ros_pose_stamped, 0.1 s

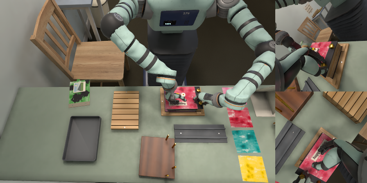R 550 -1 90, 18 80 -57, -13 -55 -82, 36, tips 13 15 105, 20 63 105, 5 63 105. L 552 100 73, 0 0 -100, 51 86 0, 10, tips 14 -28 104, 21 -49 106, 5 -51 106. Base. Camera 892 -164 883, -45 -6 -89, -2 100 -5
right_pose: {position: {x: 0.5497, y: -0.0014, z: 0.0905}, orientation: {x: -0.880, y: 0.098, z: -0.050, w: 0.462}}
right_gripper: {position: 0.0360}
right_thumb: {thumb_x: 0.0129, thumb_y: 0.0149, thumb_z: 0.1049}
right_index: {index_x: 0.0198, index_y: 0.0634, index_z: 0.1053}
right_middle: {middle_x: 0.0054, middle_y: 0.0635, middle_z: 0.1053}
left_pose: {position: {x: 0.5516, y: 0.1003, z: 0.0727}, orientation: {x: -0.264, y: -0.964, z: -0.001, w: 0.001}}
left_gripper: {position: 0.0098}
left_thumb: {thumb_x: 0.0142, thumb_y: -0.0275, thumb_z: 0.1039}
left_index: {index_x: 0.0205, index_y: -0.0494, index_z: 0.1056}
left_middle: {middle_x: 0.0047, middle_y: -0.0505, middle_z: 0.1057}
base: {forward: 0.0000, left: 0.0000, turn_left: 0.000}

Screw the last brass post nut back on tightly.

right_pose: {position: {x: 0.5502, y: -0.0017, z: 0.0883}, orientation: {x: -0.879, y: 0.098, z: -0.051, w: 0.464}}
right_gripper: {position: 0.0398}
right_thumb: {thumb_x: 0.0129, thumb_y: 0.0154, thumb_z: 0.1048}
right_index: {index_x: 0.0198, index_y: 0.0636, index_z: 0.1054}
right_middle: {middle_x: 0.0050, middle_y: 0.0704, middle_z: 0.1067}
left_pose: {position: {x: 0.5530, y: 0.0990, z: 0.0738}, orientation: {x: -0.400, y: -0.917, z: -0.001, w: 0.001}}
left_gripper: {position: 0.0000}
left_thumb: {thumb_x: 0.0132, thumb_y: -0.0295, thumb_z: 0.1029}
left_index: {index_x: 0.0205, index_y: -0.0483, index_z: 0.1046}
left_middle: {middle_x: 0.0047, middle_y: -0.0495, middle_z: 0.1046}
base: {forward: 0.0000, left: 0.0001, turn_left: 0.000}
